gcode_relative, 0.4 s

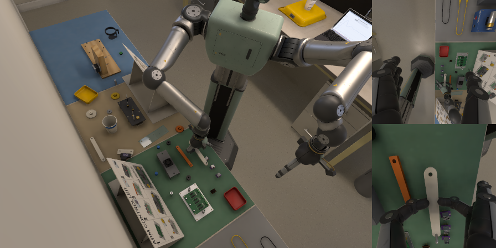R 429 -19 897, 0 0 -100, -82 57 0, 14, tips 0 -18 128, 23 88 140, 0 14 130, -23 88 141. L 560 365 1327, 0 0 -100, 77 -63 0, 126, tips 0 76 145, 23 -74 147, 0 -74 147, -23 -74 147. Base. Camera 1077 73 2160, -52 -14 -84, -38 92 8

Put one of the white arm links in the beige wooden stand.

T1 G91 G1 X-0.3 Y0.3 Z19.4 A0.0 B0.0 C0.0 S0.5
T2 G91 G1 X-0.3 Y0.2 Z0.1
